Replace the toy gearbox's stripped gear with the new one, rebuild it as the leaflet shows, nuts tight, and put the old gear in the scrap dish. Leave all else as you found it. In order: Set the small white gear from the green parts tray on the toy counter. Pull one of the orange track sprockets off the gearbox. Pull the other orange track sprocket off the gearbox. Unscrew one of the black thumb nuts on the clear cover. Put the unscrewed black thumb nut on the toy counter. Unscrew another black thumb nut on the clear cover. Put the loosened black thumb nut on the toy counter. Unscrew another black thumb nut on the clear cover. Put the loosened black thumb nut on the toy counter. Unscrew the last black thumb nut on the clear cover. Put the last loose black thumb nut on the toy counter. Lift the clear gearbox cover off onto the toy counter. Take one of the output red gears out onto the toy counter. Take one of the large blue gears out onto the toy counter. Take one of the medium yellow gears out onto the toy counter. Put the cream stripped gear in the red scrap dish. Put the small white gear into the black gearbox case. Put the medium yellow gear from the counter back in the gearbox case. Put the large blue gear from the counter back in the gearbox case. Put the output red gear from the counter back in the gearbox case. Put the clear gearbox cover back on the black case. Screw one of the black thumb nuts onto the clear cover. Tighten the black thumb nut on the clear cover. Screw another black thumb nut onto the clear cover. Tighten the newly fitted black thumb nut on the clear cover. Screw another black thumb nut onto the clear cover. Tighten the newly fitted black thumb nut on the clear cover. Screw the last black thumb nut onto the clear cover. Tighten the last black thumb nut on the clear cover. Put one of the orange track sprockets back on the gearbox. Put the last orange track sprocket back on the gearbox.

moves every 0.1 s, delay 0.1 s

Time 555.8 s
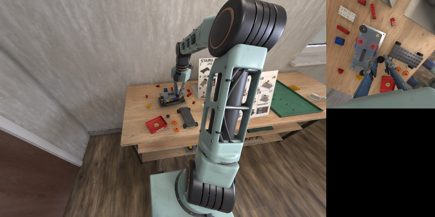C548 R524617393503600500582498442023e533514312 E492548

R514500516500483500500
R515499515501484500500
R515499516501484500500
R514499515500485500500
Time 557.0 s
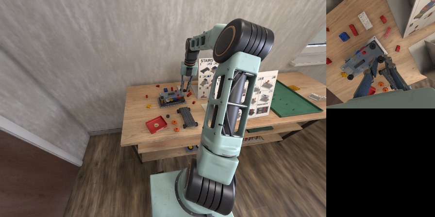C548 R536617406502600502599498488023e542523322 E492548

R500506500
R500506500
R501506500
R501506500
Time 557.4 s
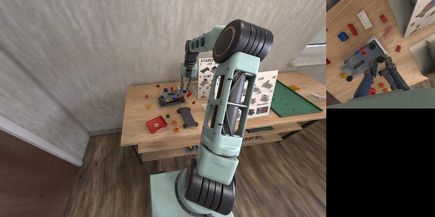C548 R536619406502600502599498488023e542523322 E492548

R501505500
R500503500
hold
hold
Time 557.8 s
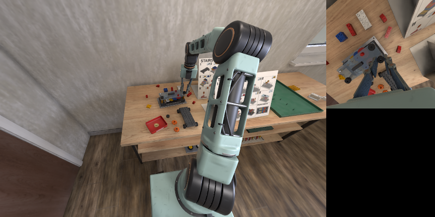C548 R536621406502600502599498488023e542524323 E492548

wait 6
R500501501
hold
hold
hold
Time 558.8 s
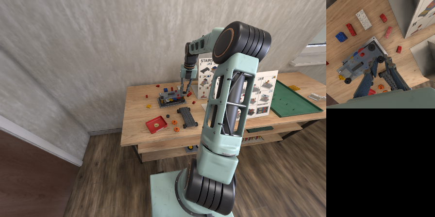C548 R536622407502600502599498488023e542524323 E492548

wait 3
R499500499
R499501499
hold
R500502500
R500502500
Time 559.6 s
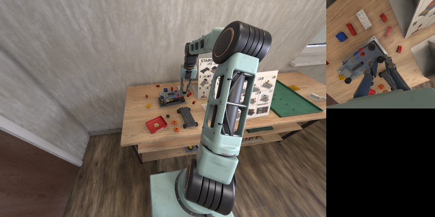C548 R536622406502600502599498488023e542524323 E492548

R500502500
R499502500
hold
hold
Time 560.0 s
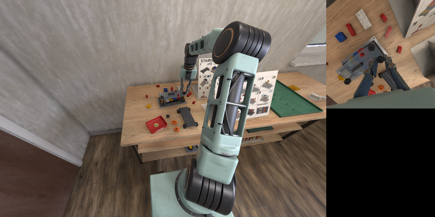C548 R536623407502600502599498488023e542524323 E492548

hold
hold
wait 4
R499500500500505500500
R499500500500511500500
